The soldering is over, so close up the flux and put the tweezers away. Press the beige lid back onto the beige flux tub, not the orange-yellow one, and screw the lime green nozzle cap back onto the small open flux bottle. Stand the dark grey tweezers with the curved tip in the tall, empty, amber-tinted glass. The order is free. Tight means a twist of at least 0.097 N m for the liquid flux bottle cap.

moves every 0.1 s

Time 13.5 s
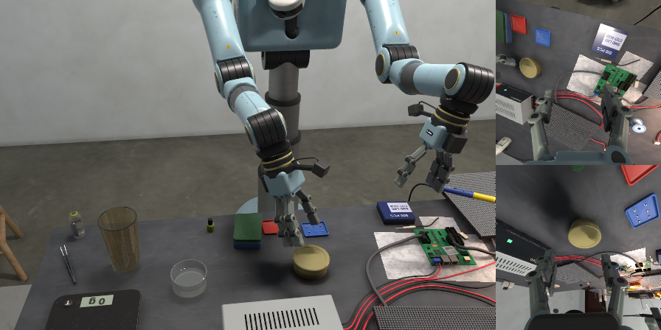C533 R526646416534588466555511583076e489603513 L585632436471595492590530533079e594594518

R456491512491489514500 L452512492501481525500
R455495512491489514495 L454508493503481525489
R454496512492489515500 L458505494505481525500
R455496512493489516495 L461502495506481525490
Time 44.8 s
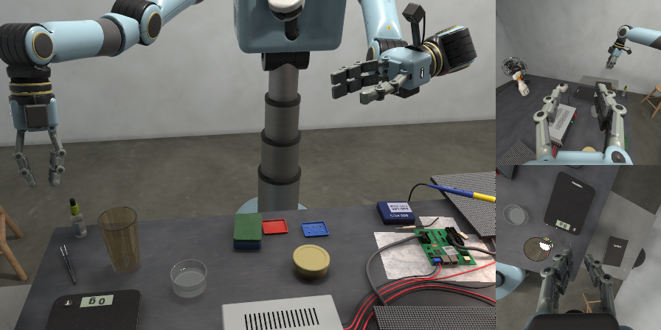C533 R409606402499596471415484450022e436560493 L540568412413515453454509588060e586589513

R500519500e500522499 L500518500e500521499
R500523500e499526499 L500523500e500524499
R500526501e499528500 L500526500e500525500
R500524501500500500500e499526499 L500524501e500524500
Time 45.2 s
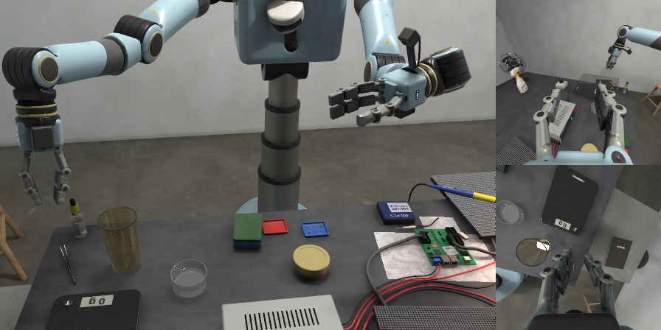C533 R409617402499596471415484450022e436571493 L540579412413515453454509588060e586598513

R500521500e499525499 L500521501e500523500
R500520500e499525499 L500520501e500523499
R500520501e499526499 L500520500501500500500e500523498
R500520501e499527499 L500520500e500523498
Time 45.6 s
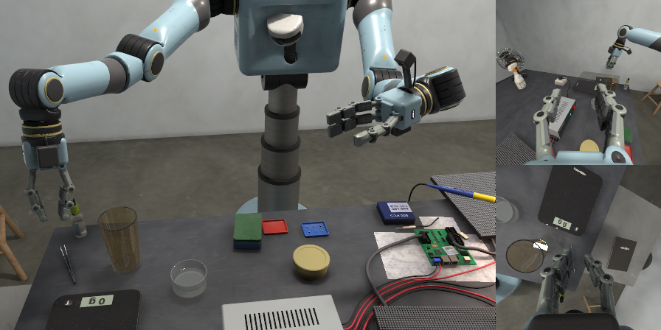C533 R409626402499596472415484450022e435582493 L540588412413515453454508588060e586608512

R500521501e499527499 L500521501e500524499
R500521501e499526499 L500521501e500524499
R499520500e499525499 L500520501e500523499
R499519500e499525499 L500518500e500523498
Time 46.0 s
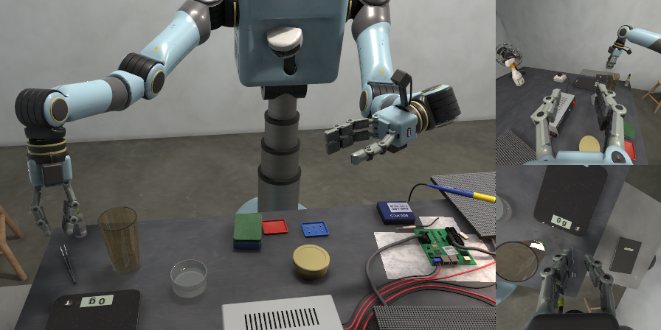C533 R409635402499596472415484450022e434593492 L540597412413515453454508588060e586618512

R500520501e499526499 L500520500e500524498
R501520501e499526499 L500520501e500524499
R500519500e499525499 L500519501e500524499
R500519501e499525498 L500519501e500524498
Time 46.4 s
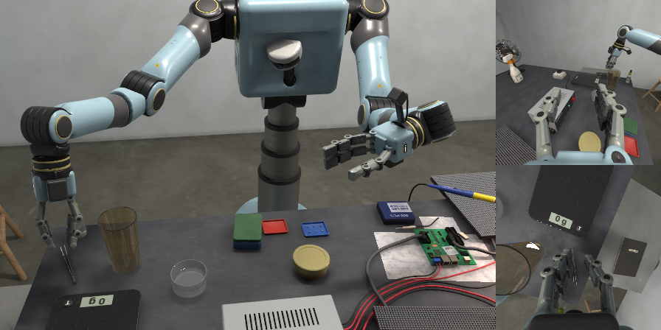C533 R409642402499596471415484450022e434604492 L540604412413515453454508588060e586628511

R500520501e498526499 L500520500e500524498
R500519500e499526499 L500519500e500524498
R500519500500500500500e498526498 L501519500e500525498
R500521501e498527499 L501521501e500526498
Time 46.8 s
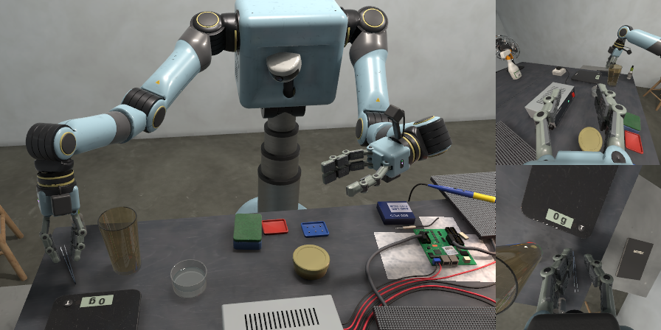C533 R409651402499596472415484450022e433615492 L540612412413515453454508588060e586638511

R500520501e498527499 L500520501e500525498
R500518500e498526499 L499518501e499525498
R500514500e497525498 L500514501e499524496
R500510501e497521498 L500510501e500520496
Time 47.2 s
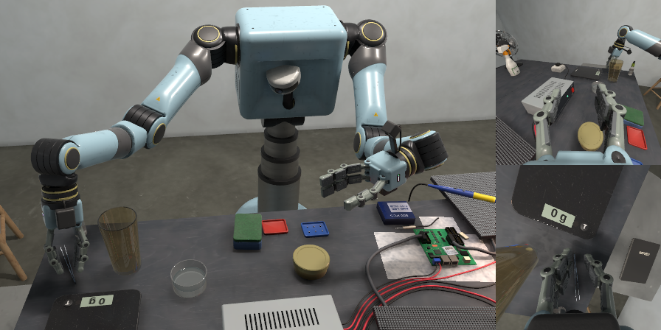C533 R409659402499596472415484450022e432626491 L540621412413515453454508588060e585648510

R500504500 L500504501499500500500
L500499501
R501499501
hold
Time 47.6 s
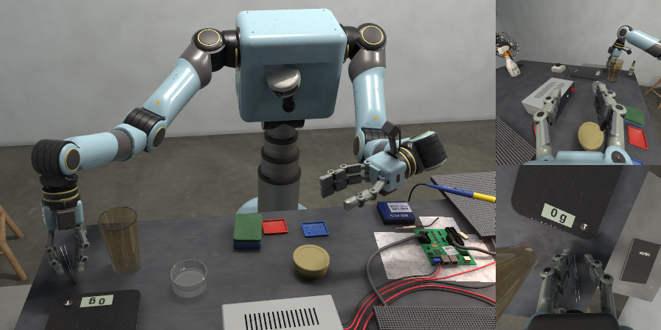C533 R409660402499596472415484450022e431628491 L540621412413515453454509588060e585651509

hold
hold
R500510503505500503494
R500519504510500506492
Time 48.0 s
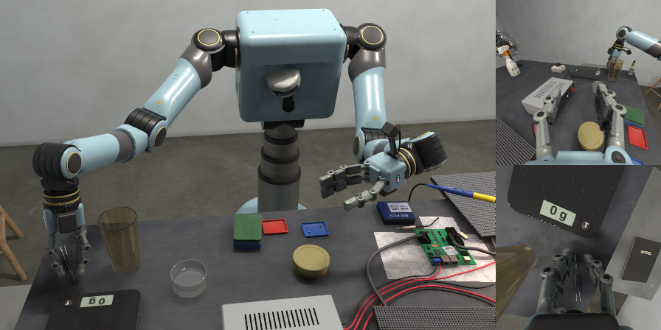C533 R409661402498596474415484450021e432628490 L540621412413515453454509588060e585651509

R501521504510500506500
R501516503506500504500
R500513502503500502500
R500511501
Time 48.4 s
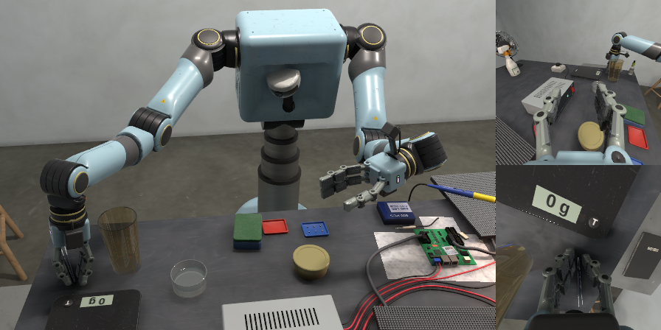C533 R409669403492598484416484448014e436626488 L540621412413515453453509588060e585651509

R500507500
hold
hold
hold
R500501500
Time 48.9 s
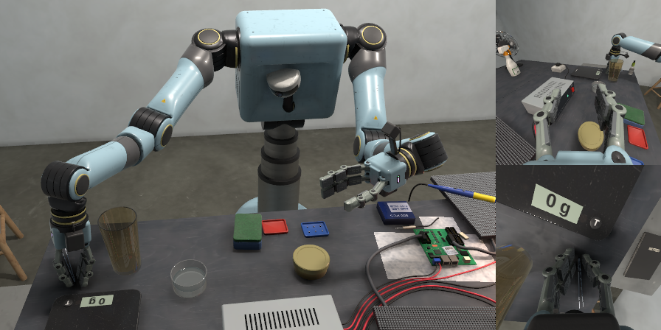C533 R409670403492598484416485448013e437626487 L540621412413515453453509588060e585651509

R500500500500500501486
hold
hold
hold
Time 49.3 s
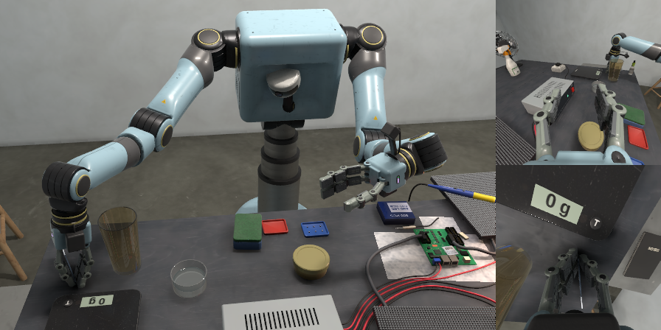C533 R409670403491598485416484448002e437626487 L540622412413515453454509588060e585651509

hold
hold
hold
hold
R500483501
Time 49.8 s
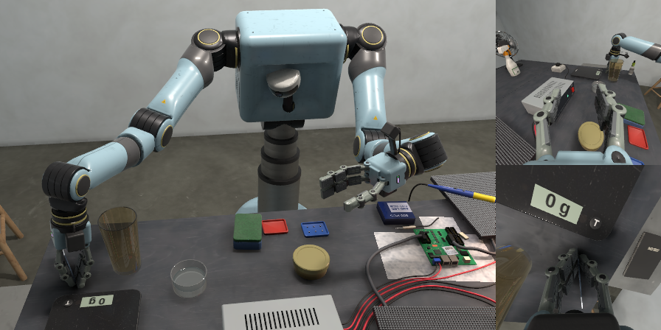C533 R409670403491598484416484448002e437626487 L540621412413515453454509588060e585651509

R500465501
R500451500
R500452500
R500469500
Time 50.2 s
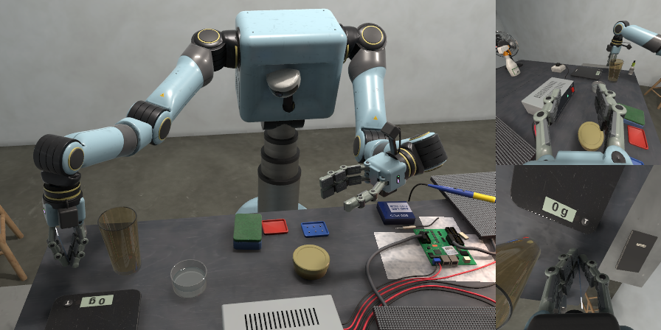C533 R409656403491598484416484448002e437619485 L540621412413515453454509588060e585651509

R500488501
hold
hold
R501478500
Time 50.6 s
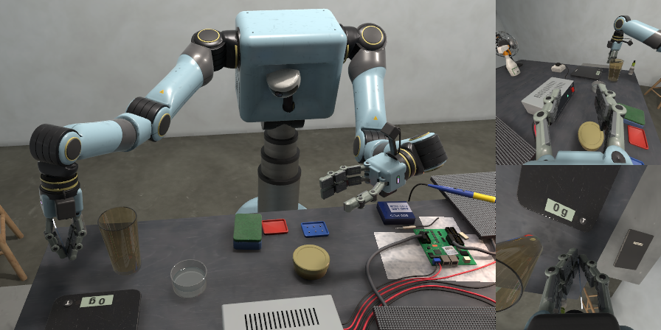C533 R409651403491598484416484448002e437617485 L540622412413515453454509588060e585651509

R501458500498501499500
R503450500493502498500
R505459500486504496500
R507467499479506493500
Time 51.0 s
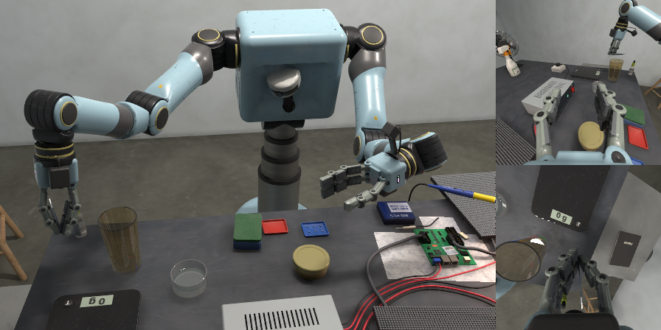C533 R410633403493596474414481452002e435615485 L540621412413515453454509588060e585651509

R508471500475507491500
R511473501474507490500
R514475501473507489500
R517476502473506488500
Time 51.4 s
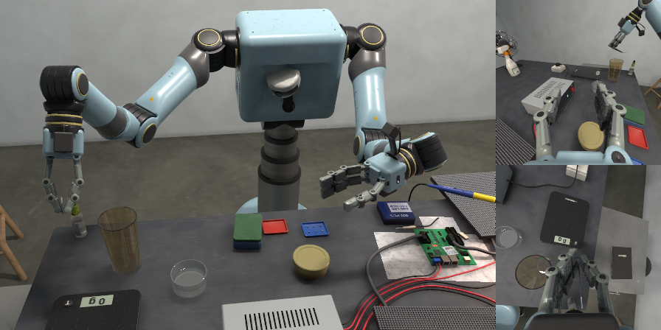C533 R414623403499584446408478467002e424628495 L540621412413515453454509588060e585651509

R519477503473505487500
R521478504473504487500
R522479504473504486500
R523479505473503485500
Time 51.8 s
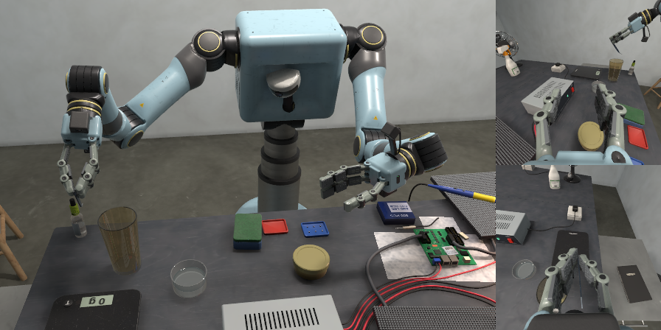C533 R422613404506557418403485482002e411636510 L540621412413515453454509588060e585651509

R523481505474502486500
R522489506479500489500
R519496505485499492500
R512500504
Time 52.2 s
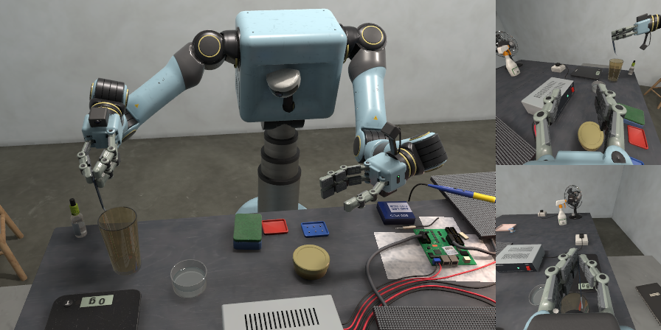C533 R432607407512525404401499488002e404640522 L540621412413515453454509588060e585651509

hold
hold
hold
hold
R500515502
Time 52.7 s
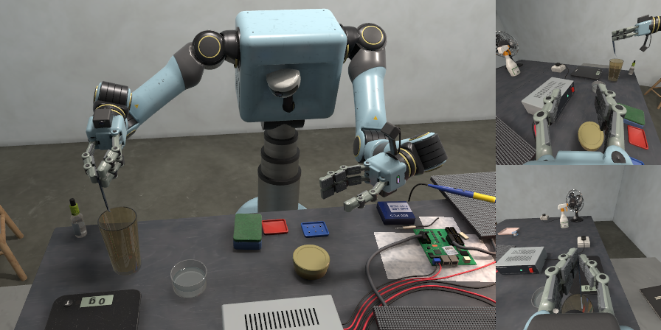C533 R433607407512523403401500487002e404640523 L540621412413515453454509588060e585651509

R500530504
R499538505499500500500
R499534505
R500522503
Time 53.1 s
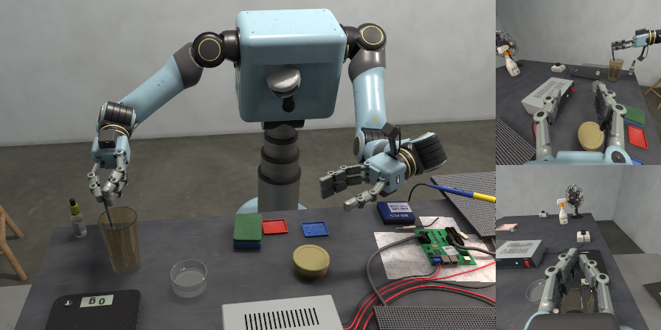C533 R433621409512522403401500487002e401643531 L540622412413515453454509588060e585651509

R500508501501500500500
hold
R500499501
R500501502
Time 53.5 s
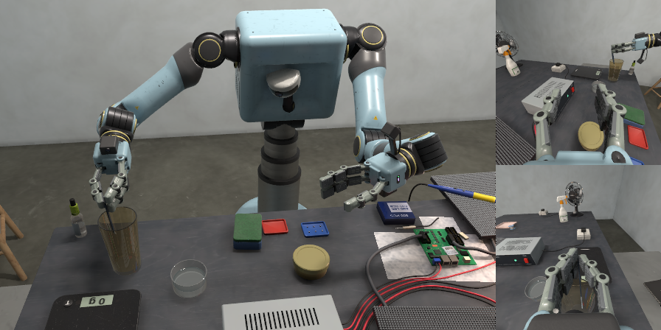C533 R433623409512523403401500487002e402644532 L540621412413515453453509588060e585651509

R501512504
R502522506
R502523506
R502519504
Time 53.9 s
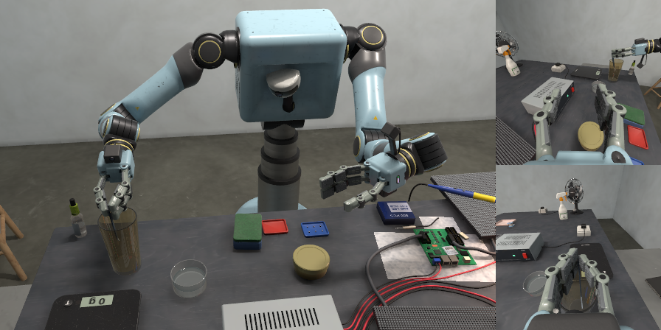C533 R433630411512523403401500487002e401645536 L540622412413515453454509588060e585651509

R501515502
R500512501
R500506501
hold
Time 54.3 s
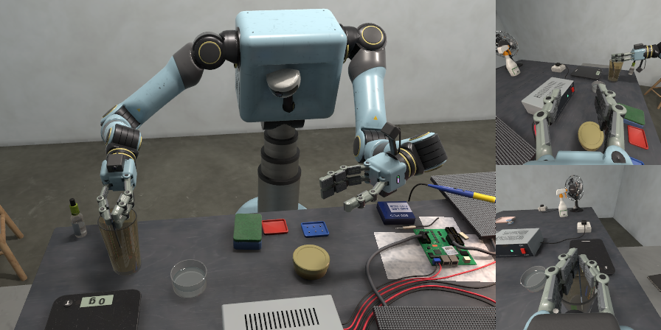C533 R434635411512523403401500487002e401647538 L540621412413515453454509588060e585651509

hold
hold
R500500500500500500514
R500500500500500500508
